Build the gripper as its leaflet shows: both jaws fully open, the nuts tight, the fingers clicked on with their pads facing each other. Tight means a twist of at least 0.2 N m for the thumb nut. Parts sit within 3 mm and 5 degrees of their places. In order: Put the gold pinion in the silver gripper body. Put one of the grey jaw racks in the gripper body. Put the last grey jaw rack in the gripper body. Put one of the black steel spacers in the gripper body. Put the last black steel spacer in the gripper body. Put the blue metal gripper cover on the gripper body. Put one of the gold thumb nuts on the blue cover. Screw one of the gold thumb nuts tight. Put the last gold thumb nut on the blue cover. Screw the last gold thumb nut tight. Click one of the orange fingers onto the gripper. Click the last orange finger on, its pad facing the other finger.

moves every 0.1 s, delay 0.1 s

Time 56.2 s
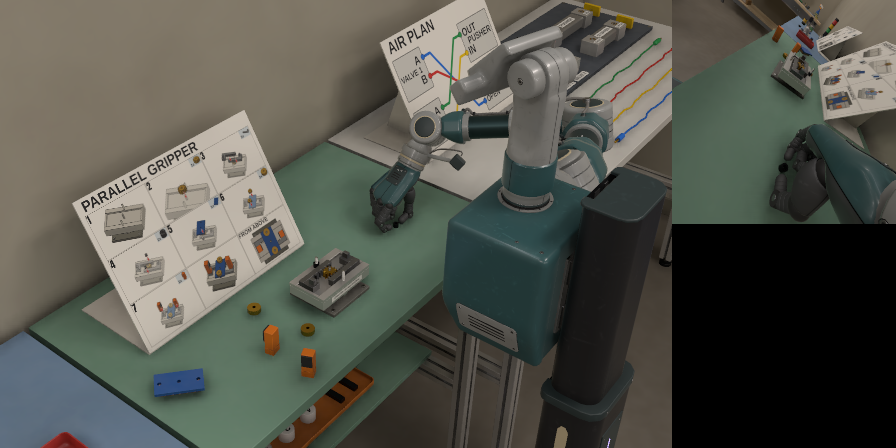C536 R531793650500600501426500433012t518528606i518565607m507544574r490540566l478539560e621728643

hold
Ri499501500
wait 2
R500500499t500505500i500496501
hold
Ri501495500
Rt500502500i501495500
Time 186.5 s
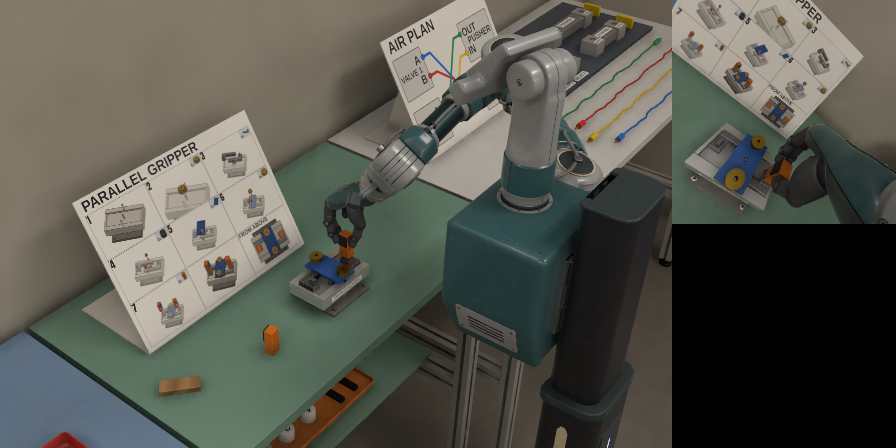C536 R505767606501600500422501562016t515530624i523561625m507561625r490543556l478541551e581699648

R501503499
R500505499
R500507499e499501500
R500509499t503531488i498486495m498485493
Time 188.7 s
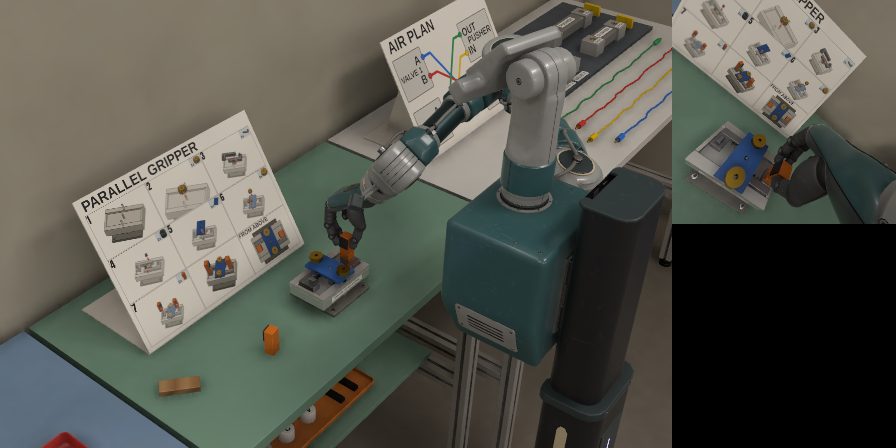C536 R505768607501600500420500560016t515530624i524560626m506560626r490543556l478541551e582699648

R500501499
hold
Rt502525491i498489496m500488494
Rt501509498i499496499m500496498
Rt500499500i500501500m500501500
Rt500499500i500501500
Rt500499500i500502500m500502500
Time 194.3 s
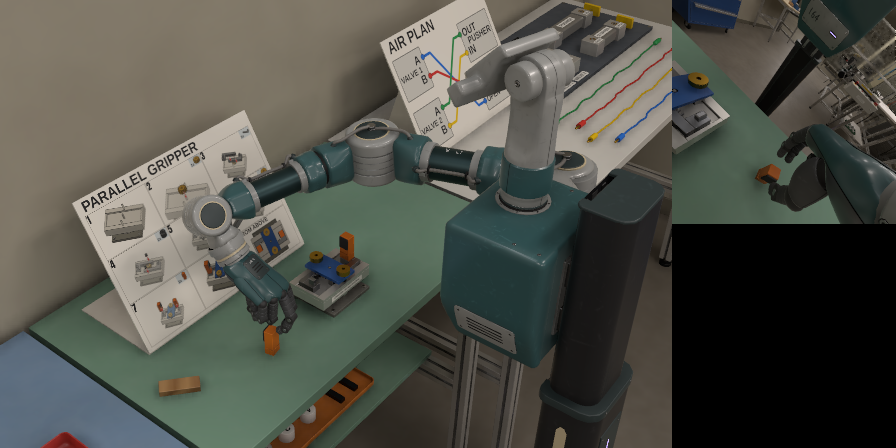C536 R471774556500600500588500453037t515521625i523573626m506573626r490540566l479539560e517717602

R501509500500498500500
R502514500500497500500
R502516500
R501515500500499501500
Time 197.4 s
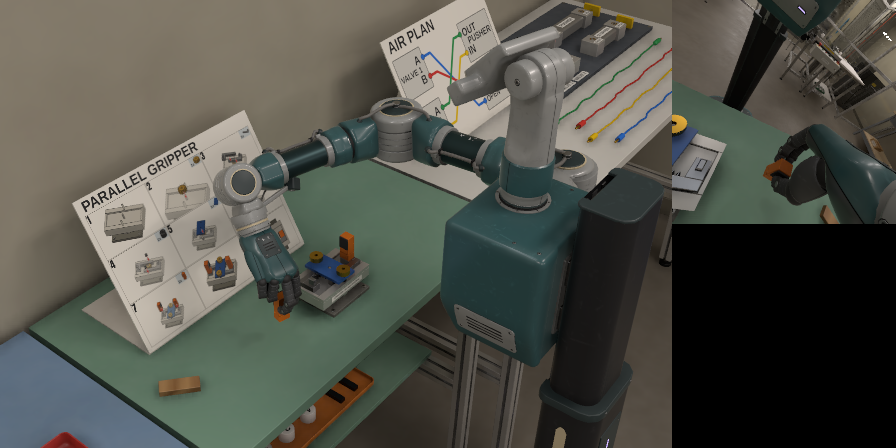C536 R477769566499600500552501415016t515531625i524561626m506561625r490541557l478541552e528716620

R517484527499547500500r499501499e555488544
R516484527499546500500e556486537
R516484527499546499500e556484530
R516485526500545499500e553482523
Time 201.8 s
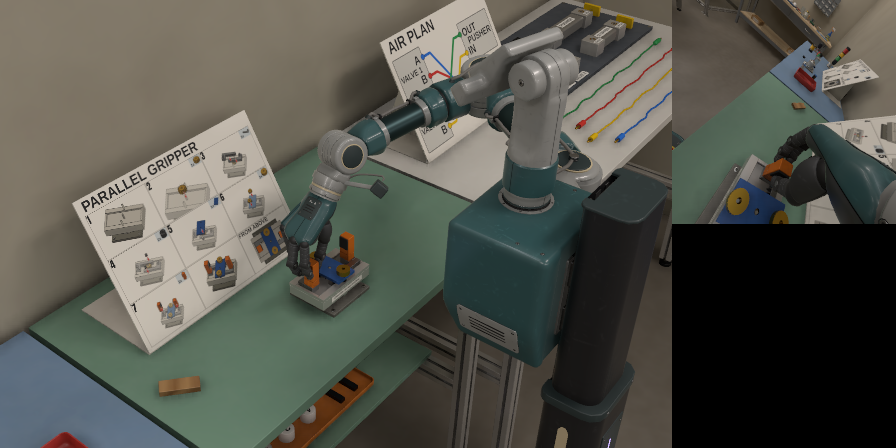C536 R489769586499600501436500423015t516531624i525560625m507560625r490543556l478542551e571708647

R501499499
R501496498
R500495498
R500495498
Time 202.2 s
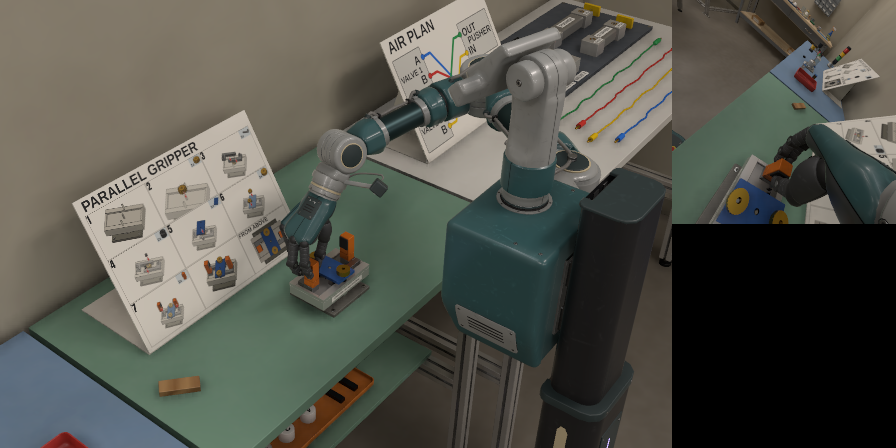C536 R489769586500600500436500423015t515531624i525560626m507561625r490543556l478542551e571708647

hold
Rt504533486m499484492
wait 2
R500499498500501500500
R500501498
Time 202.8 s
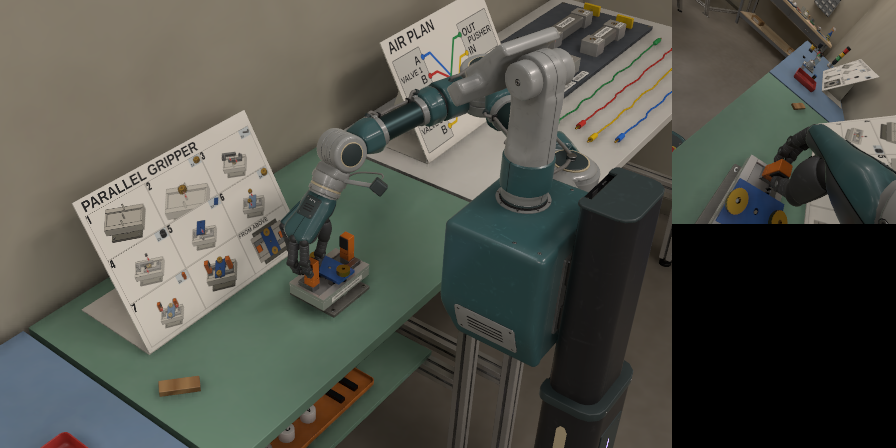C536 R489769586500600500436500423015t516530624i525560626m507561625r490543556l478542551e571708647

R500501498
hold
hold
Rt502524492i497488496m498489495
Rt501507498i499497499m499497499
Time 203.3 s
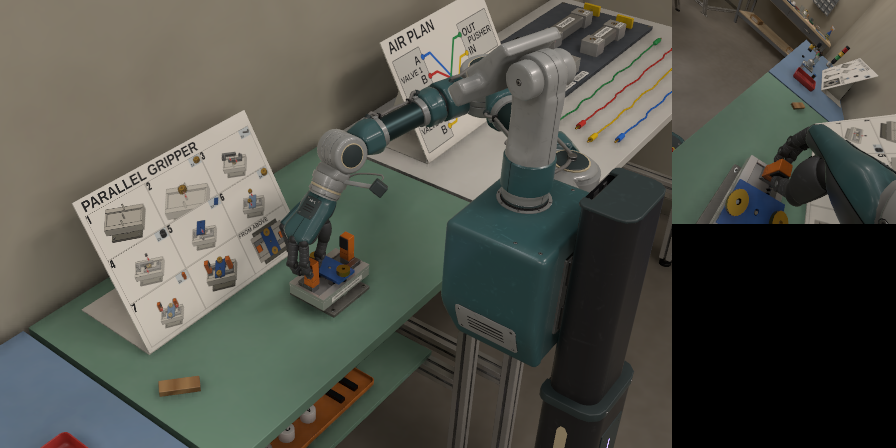C536 R489769586500600500435500424015t515530624i524560626m507561625r490543556l478542551e571708647

R500499499t500499500i500501500m501500500
R500498499t500499500i501501500m501501500e501495500
R500494499t500499500i500502500m501502500e501493500
R501487498t500499500i500502500m500502500e501495500
R502475499t500495499i500506499m500506499r500499502l500499501e505491501
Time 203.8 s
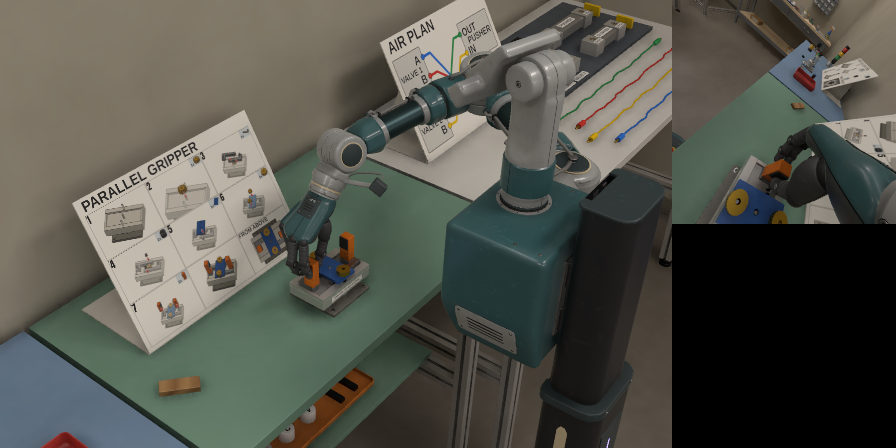C536 R489768586500600500435500424020t515527625i525562626m507563626r490543556l478542551e571706647

R506467502t500490499i500511499m499511499e509487501
R518469511t500487500i499515500m499514500r500498506l501498505e525488504
R533477520t500485500i499516500m499516500r500500504l500500504
R542485526t500486500i499516500m500516500r500500503l500499503
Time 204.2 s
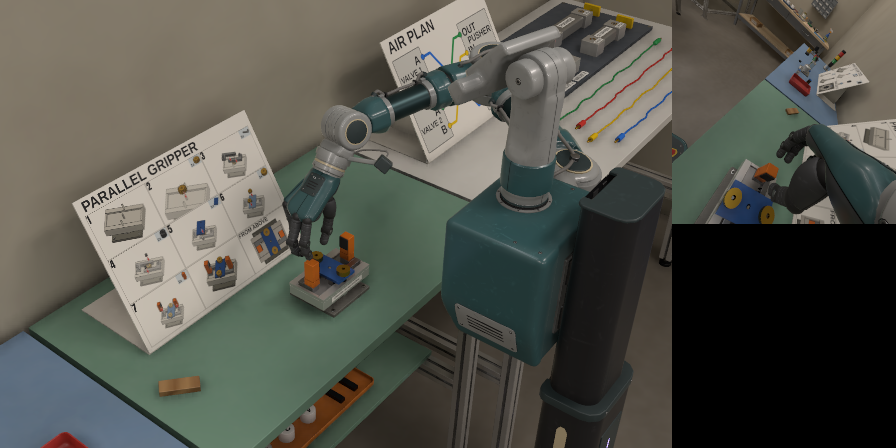C536 R492756588499600500435500424041t515518624i524574625m507574625r490541559l478540554e577701647

R544489528i500510500r500500502l500500502
R544492528m500505500r500500502
R544493527r500500502l501500502e554503495
R545492527r500500502
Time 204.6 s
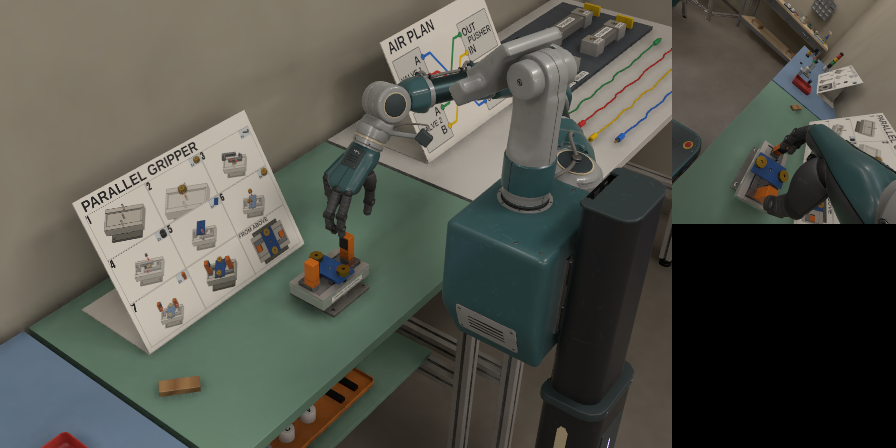C536 R511751600499600500435499424070t515505624i524589625m507589625r490541563l478540557e600703649

R544492527
R542493526r500499501l500500501
R537494523r500499501
R526495516
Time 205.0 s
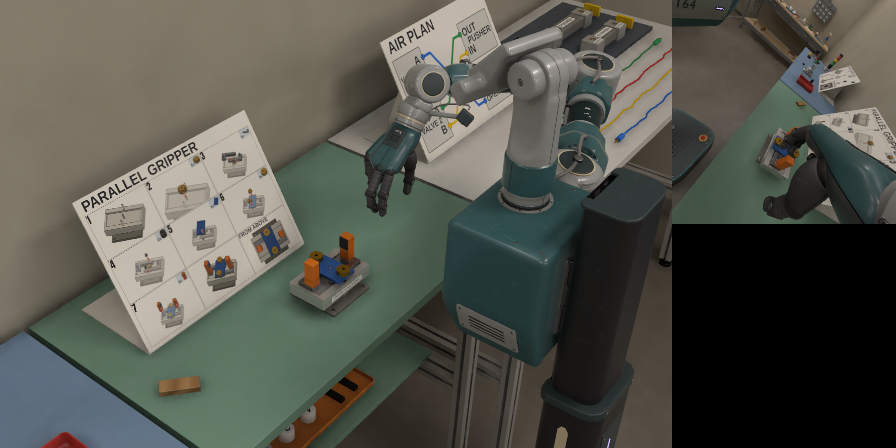C536 R529748612499600500435499424070t515504624i524589625m507589625r490541565l479539559e622706644

R516497510
R507499504
hold
hold
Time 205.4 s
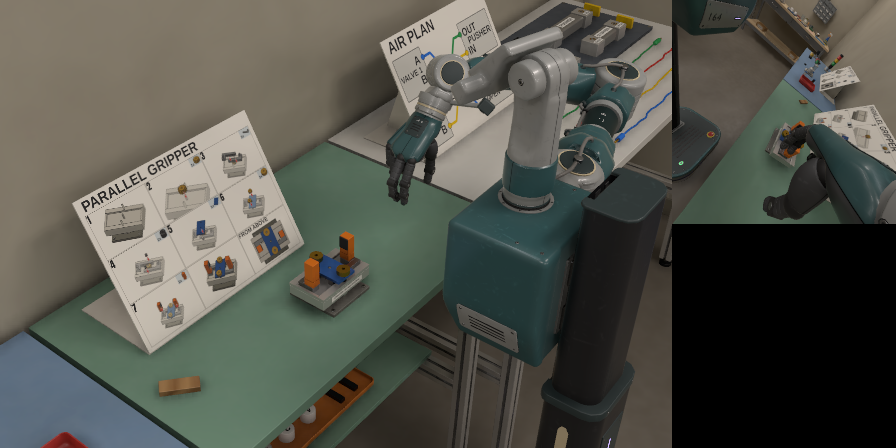C536 R538746617499600500435500424070t515504624i524589625m507589625r490540566l478539559e630708641

hold
hold
hold
R500499499
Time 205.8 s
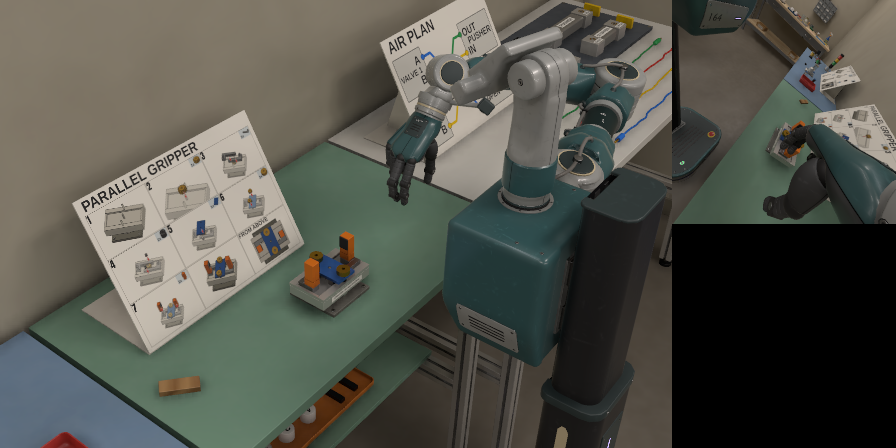C536 R538746617500600500435500424070t515504624i524589625m507589625r490540566l478539559e630708641

hold
hold
hold
hold
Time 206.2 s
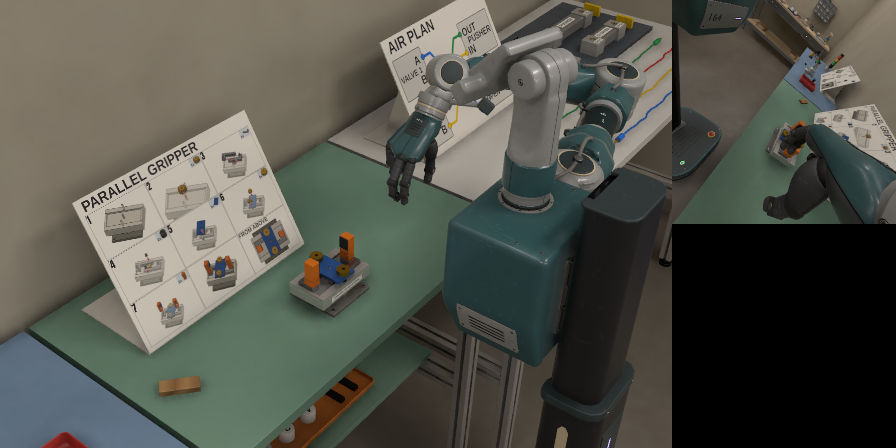C536 R538746618500600500435500424070t515504624i524589625m507589625r490540566l478539559e630708641

done
